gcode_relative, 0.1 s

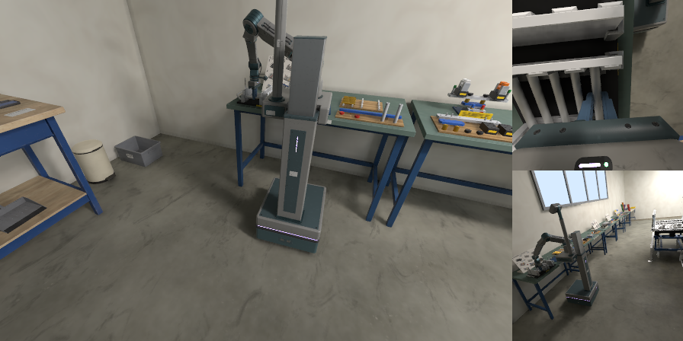R 323 411 52, -1 -1 -100, -100 9 1, 15. Base. Camera -1295 -133 569, 78 26 -57, 31 -95 0

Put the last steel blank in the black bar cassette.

G91 G1 X0.4 Y0.1 Z-4.4 A0.0 B0.0 C0.0 S0.4
